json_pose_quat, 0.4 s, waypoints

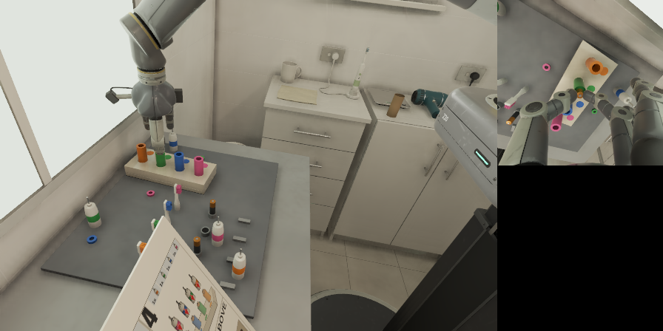R 741 -144 114, 3 -6 -100, 42 -90 7, 9, tips 0 -17 175, 30 97 176, 0 15 178, -30 96 176. Base. Camera 429 451 523, 9 -81 -58, -98 -18 10
{"arm": {"position": [0.741, -0.144, 0.114], "rotation": [0.034, 0.976, 0.216, 0.007], "gripper": 0.009, "thumb": [0.000, -0.017, 0.175], "index": [0.030, 0.097, 0.176], "middle": [0.000, 0.015, 0.178], "ring": [-0.030, 0.096, 0.176]}, "base": [0.000, 0.000, 0.000]}

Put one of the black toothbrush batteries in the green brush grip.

{"arm": {"position": [0.741, -0.145, 0.113], "rotation": [0.035, 0.976, 0.216, 0.007], "gripper": 0.016, "thumb": [0.000, -0.021, 0.176], "middle": [0.000, 0.019, 0.178]}}
